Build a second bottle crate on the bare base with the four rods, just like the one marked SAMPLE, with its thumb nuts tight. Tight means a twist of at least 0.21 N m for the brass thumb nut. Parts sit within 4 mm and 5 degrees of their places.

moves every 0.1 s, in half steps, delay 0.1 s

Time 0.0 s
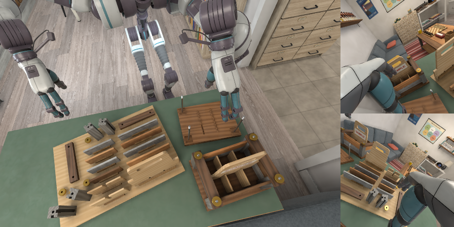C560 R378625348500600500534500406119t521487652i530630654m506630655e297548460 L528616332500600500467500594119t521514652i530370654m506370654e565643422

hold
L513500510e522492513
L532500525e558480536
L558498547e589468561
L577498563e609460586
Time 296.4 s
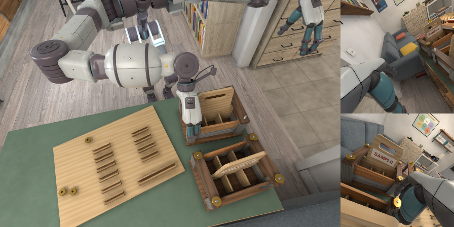C560 R507650326498600498511498401041t522528653i534589655m509588654e391591362 L616618403500600500466500594119t521514652i530370654m506370654e618628522

R495498497498416496500
R499496495499420495500
R500498493500424496500e447524508
R500500493502430497500
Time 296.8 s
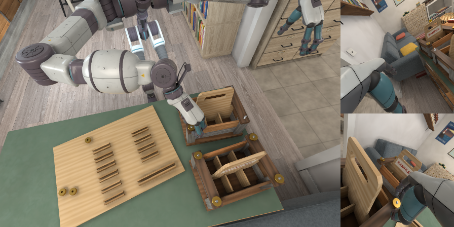C560 R506649325501600496566497425040t522528653i534588655m509588654e375595364 L616618403500600500466500594119t521514652i530370654m506370654e618628522

R500500496502434497500
R499500497502438497500e490522501
R500500500503438499500
R500500500503436499500
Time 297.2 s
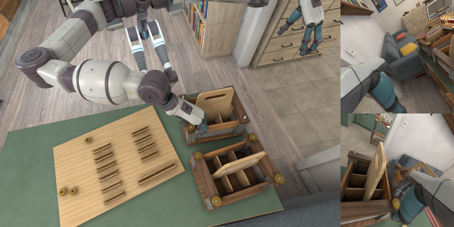C560 R506650325503600497594497466040t522528653i534588655m509588654e370599365 L616618403500600500466500594119t521514652i530370654m506370654e618628522

R501504503501434498500
R500502500501430498500
R500502500503426499500e554534490
R502502501503422499500t500502500i500496500m500497500
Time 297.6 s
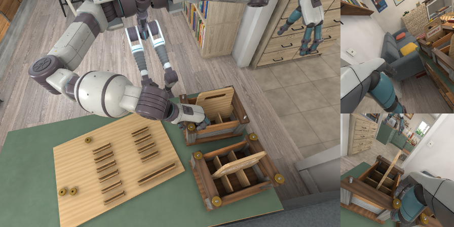C560 R506650325504600499599496516040t522528653i534588655m509588654e376607363 L616618403500600500466500594119t521514652i530370654m506370654e618628522

R502502501501416498500t500506500i500492500m500493500
R502502501500414500500t500509500i500489500m500491500e603510490
R500502500501412503500t500510500i500489500m500489500
R501500498500432504500t500510500i500494499m500494500e595486500
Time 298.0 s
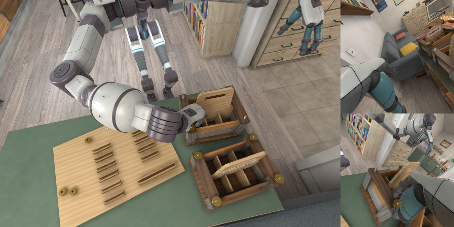C560 R506650325505600501570495571026t522534653i534579655m509581654e393613361 L616618403500600500466500594119t521514652i530370654m506370654e618628522

R501502498498468508500t499498500i500499500m500500499
R498504499497506510500t499511496i499495498m500496497
R498504499497540505500t501523492i498488496m499489495
R497502498499560502500t503529490i498486495m499486495e427500499
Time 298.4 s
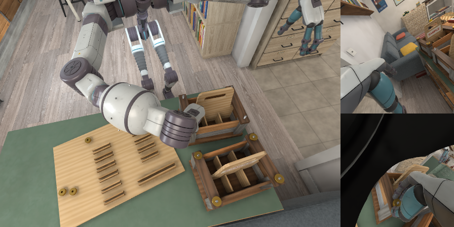C560 R506651325501600501560499580020t522536653i534575654m509579654e404611361 L616618403500600500466500594119t521514652i530370654m506370654e618628522

R497498501501564498500t504531489i497485495m499485494
R499498502502564497500
R499498502502564497500e424490507
R499498502502564497500i497485494
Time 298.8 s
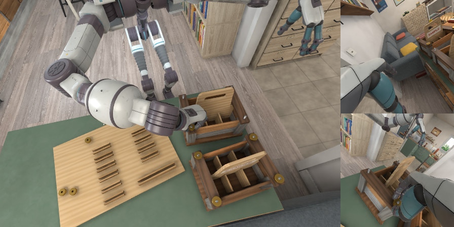C560 R506651325501600501590499544017t521538652i534574654m508578654e388611361 L616618403500600500466500594119t521514652i530370654m506370654e618628522

R500498504499564497500
R501498503499562497500
R501498503499560497500e455466511
R499498502499556497500
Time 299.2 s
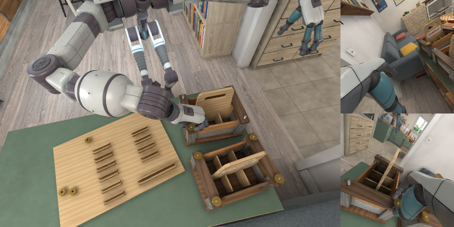C560 R506651325502600501600498498017t521539652i534574654m508578654e376606363 L616618403500600500466500594119t521514652i530370654m506370654e618628521

R500498500500554500500
R500498500500554500500e488462505
R501496498498554499500
R501496498498554499500
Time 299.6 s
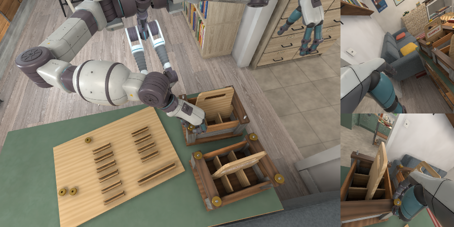C560 R507651326502600500591498458017t521539652i534575654m508578654e371599364 L616618403500600500466500594119t521514652i530370654m506370654e618628522

R499496497498556499500
R500496496498560499500e522472499
R500496496498564499500t511528489
R499494497498566499500
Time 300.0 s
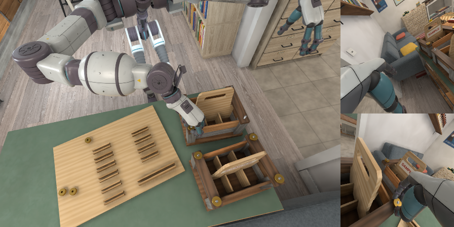C560 R507651325502600499565498424017t513539652i534574654m508577653e373593364 L616618403500600500466500594119t521514652i530370654m506370654e618628522

R501494498500566500500t517527491i497486495m500488495e548482493
R502496504501566503500t516525491m500492496
R504496505501566503500i497482494m500495498e569482493
R506496506501564503500t504513496i498490497m500498499
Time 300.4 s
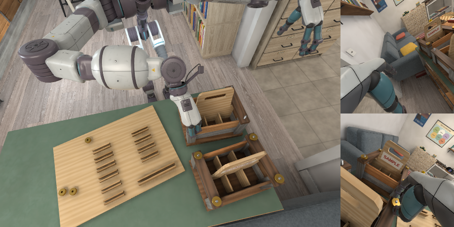C560 R506651325502600498521498402016t520539652i535578655m508572652e382590363 L616618403500600500466500594119t521514652i530370654m506370654e618628521

R506496506501564503500t497500500i500499500m500501501e578482497
R506496506501550503500t497499500i499499499m500501500
R507498504502524504500t498499500i499499499m500501500
R503502502505506503500t500499500i499499499m500500499
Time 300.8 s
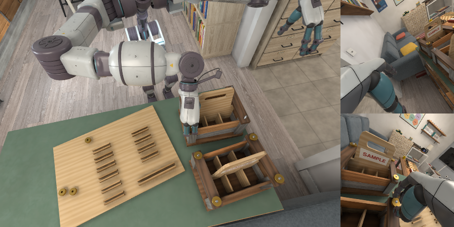C560 R507650325501600498481498402019t517538652i535580655m508575653e395587362 L616618403500600500466500594119t521514652i530370654m506370654e618628522

Rt500499500i499500500m500501500
Rt501495500i500504500m500505500
Rt503491501i499509500m501511501
Rt504491501i499510499m501515501
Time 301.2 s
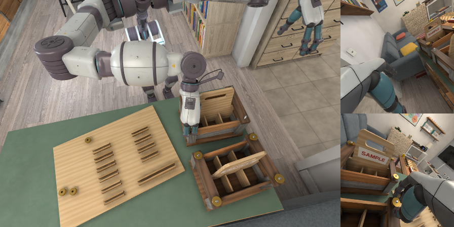C560 R507650325500600500480500402025t517535652i535582655m508578653e397587362 L616618403500600500466500594119t521514652i530370654m506370654e618628522

Rt503495501i499506499m501514501
Ri500501500m501504501
R500500500500478500500t501499500
R500498500497444501500m500496500
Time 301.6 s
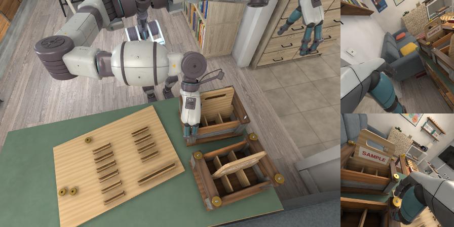C560 R507650325500600500483500402042t520528653i534589654m509591654e397587362 L616618403500600500466500594119t521514652i530370654m506370654e618628522

R497498501496422500500i500499500e421504505
R496496500497416498500
R497496498499416497500
R498498496500420496500e428524509
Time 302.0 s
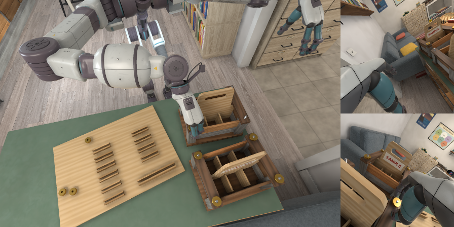C560 R507650325499600497538498408040t521528653i534588655m509588654e384589363 L616618403500600500466500594119t521514652i530370654m506370654e618628521

R497500494500426496500
R499496495500432496500
R500500496502436497500e475520504
R500502496501440498500
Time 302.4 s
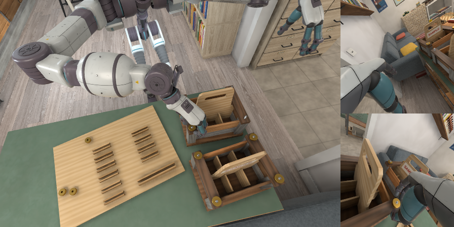C560 R507650325501600497580497441040t521528653i534588655m509588654e372594365 L616618403500600500466500594119t521514652i530370654m506370654e618628522

R501500498501440498500
R499502502503440499500
R499500502504438498500
R499502502502436497500
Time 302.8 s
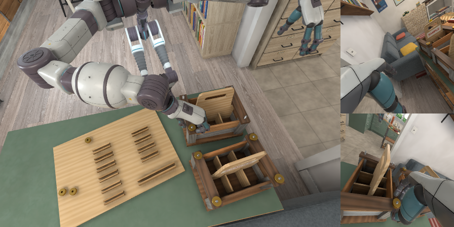C560 R507650325502600498598498482040t521528653i534588655m509588654e372599364 L616618403500600500466500594119t521514652i530370654m506370654e617627522

R500502500501432498500e540536491
R502500501501428498500i500499500
R502500501501424498500t501503500i500496500m500497500
R502504501502418501500t501507500i500492500m500493500e588520491
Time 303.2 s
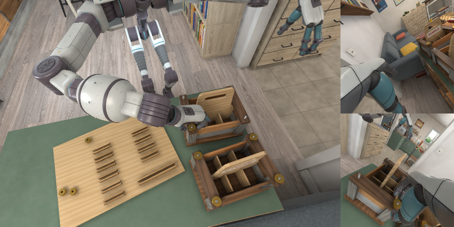C560 R507650325505600500594496534040t521528653i534588655m509588654e380608362 L616618403500600500466500594119t521514652i530370654m506370654e618628522

R503504499501416503500t500510500i500490500m500490500
R503500499499416502500t500511500i500489500m500489500e611494495
R501500498500438504500t500510500i500494500m500495500
R501500498498472508500t499500500i500499500m500500499
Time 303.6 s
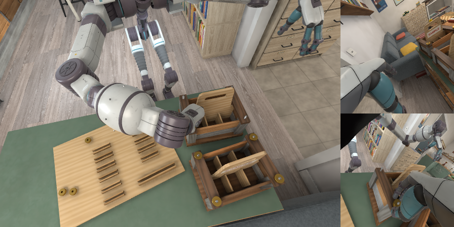C560 R506650325505600502558496581022t523535654i534576655m509578655e399611361 L616618403500600500466500594119t521514652i530370654m506370654e618628521

R501504498496510507500t498513496i499495498m500494497
R500504500497542505500t499524491i498489496m499487495e449496500
R497500501501560503500t500528490i498487495m499487495
R499500502501566498500t502530489i497487495m499485494
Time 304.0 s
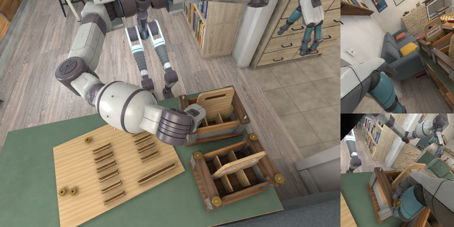C560 R506651325500600500570500572018t522538653i534574654m509579654e400609361 L616618403500600500466500594119t521514652i530370654m506370654e618628522

R500498500502568497500t502530489i497487495m499483493e415496506
R500498500502566497500t502531488i497487495m499481492
R500498500500566496500t501530488e430480508
R500498500500566496500
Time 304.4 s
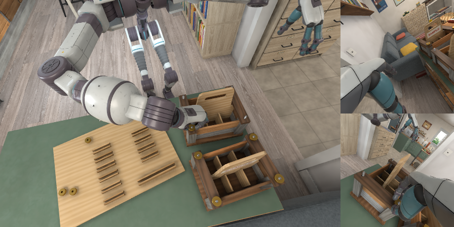C560 R507651326501600501595499530015t524540652i533572653m508579654e384608362 L616618403500600500466500594119t521514652i530370654m506370654e618628522

R500498500499562497500
R501498498499558497500e463466508
R499498497499556497500t499529489i498488496m500480492
R498498496500556500500
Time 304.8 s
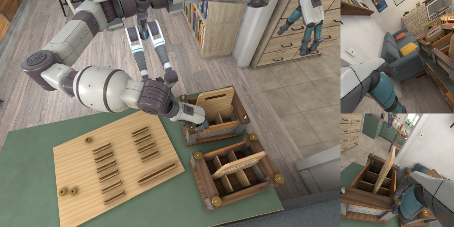C560 R507651326503600500599498485014t524540652i533571653m508579654e374602364 L616618403500600500466500594119t521514652i530370654m506370654e618628522

R498498496500554500500t499528489i498489496e490460506
R499498495498554499500t498526490m499482492
R497498494499556502500t498525491i498491497m499483493
R495496493499558502500t498524491i499492497m498481492
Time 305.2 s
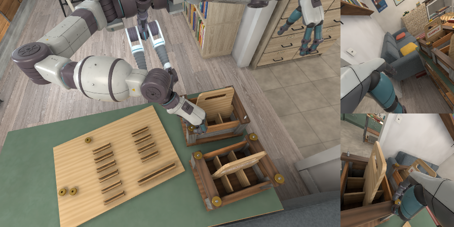C560 R508651326503600499585497447015t523540652i533571653m509580655e371594365 L616618403500600500466500594119t521514652i530370654m506370654e618628521

R495496493497562501500t498523492e526470499
R495496493497566501500t498522492m499482492e532472497
R496496495499568502500t497522492i498493497e544476496
R497496498499568502500i498494498
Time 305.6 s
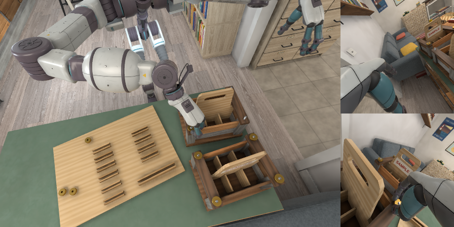C560 R507651325503600498551497414014t523540652i534570653m508579655e376589364 L616618403500600500466500594119t521514652i530370654m506370654e618628521

R497496498498566503500e561476494
R497498501500566504500
R496498502501568503500t499511497i499497499m500491497
R498496503501566503500t501500500i500500499m500499500e574488496
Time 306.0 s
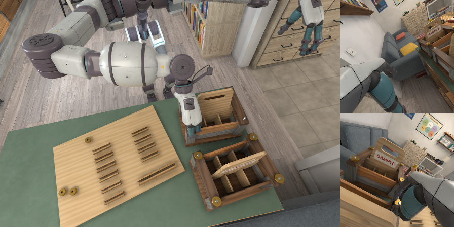C560 R507650325501600498503498400015t522540652i533570653m509580655e388586363 L616618403500600500466500594119t521514652i530370654m506370654e618628521

R500496504502548504500t501499500i500501500m500499500
R500500504502522504500t500499500m500500499
R501502503503506502500t500499500i500501500m500499499
Rt500498500m500499499
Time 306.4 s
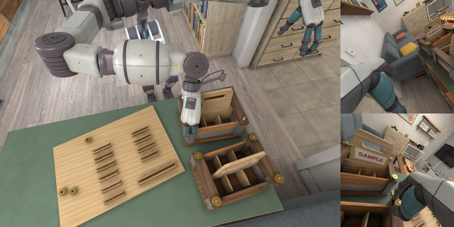C560 R507650325500600499475499403019t523539652i534573654m509583656e399585363 L616618403500600500466500594119t521514652i530370654m506370654e617628522

Rt500494500i500506500m500503499
Rt499491501i500514501m500507499
Rt499491501i500518501m500508499
Ri499513500m500505499
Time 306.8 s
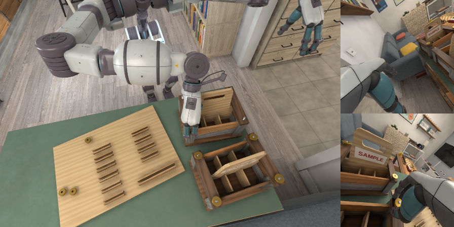C560 R507650325500600499474499403032t522532653i534582654m509588655e400585363 L616618403500600500466500594119t521514652i530370654m506370654e617628522

Ri500504500m500499500
R500500500500498500500i500498500
R496498500500478500500
R490498501500450500500e438498499
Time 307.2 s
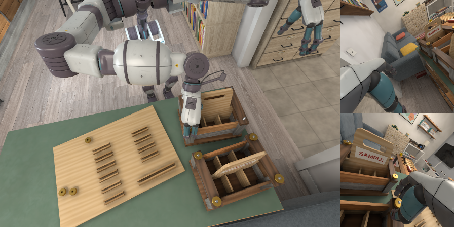C560 R507650325500600500477499403041t522528653i534589654m509589654e400585363 L616618403500600500466500594119t521514652i530370654m506370654e617628522

R487498499498432499500e421502505
R491496499498426499500e418510506
R495498497498426499500e424514507
R498498496498428496500
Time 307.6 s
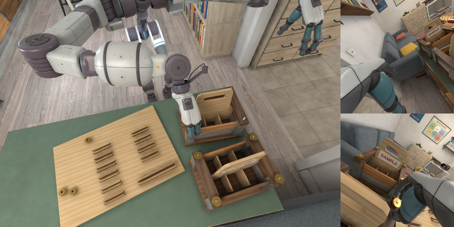C560 R505650325499600498527498404040t522528653i534588654m509588654e386585363 L616618403500600500466500594119t521514652i530370654m506370654e618628522

R498500496500432496500
R498500496502436497500e452518507
R498500496501440498500
R499500497499444497500
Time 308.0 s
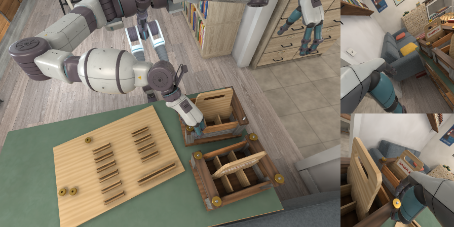C560 R505650324501600497570498428040t522528653i534588654m509588654e374589365 L616618403500600500466500594119t521514652i530370654m506370654e618628522

R499502497502446497500
R499500497503448499500
R500502500503450499500
R500502500501450498500e505528496
